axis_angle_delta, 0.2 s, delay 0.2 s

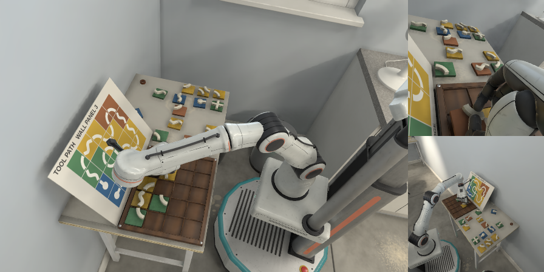R 592 254 43, 21 -16 -96, -42 -91 6, 0, tips 24 52 154, 26 80 157, 9 64 89, -14 60 80, -31 60 72. Base. Camera 312 756 930, 14 -62 -77, -93 -35 11

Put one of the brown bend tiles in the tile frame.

position: 0.0 0.0 -1.2; rotation: 0.11 -0.69 -0.72 3.8; thumb: 0.2 0.7 -0.2; index: 0.1 -0.7 -0.3; middle: 0.0 0.0 0.0; ring: -0.1 0.1 -0.1; little: 0.1 0.0 0.0
base: 0.0 0.0 0.0
